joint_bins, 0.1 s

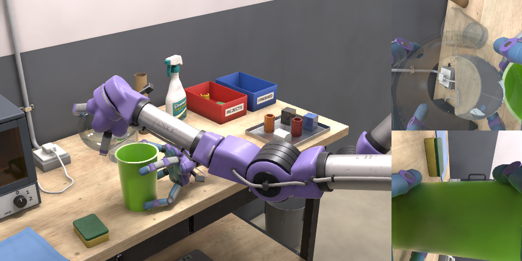R joints 28 -4 66 94 -57 -22, 814 -12 985, 64 77 -5, 57 -42 71, 146, tips 0 -81 179, 86 -3 180, -2 85 180, -75 2 179. L joints 67 -10 40 58 -81 45, 902 -45 1140, 47 -67 -57, -88 -38 -29, 149, tips 0 84 178, 75 -3 178, 1 -85 179, -84 -1 179. Camera 260 1030 1709, 30 -84 -44, -94 -33 -1

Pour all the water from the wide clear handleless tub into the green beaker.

128 128 128 128 128 128 172 128 128 128 128 128 128 128 128 128 128 128 128 128 128 128 128 128 128 176 128 128 128 128 128 128 128 128 128 128 128 128
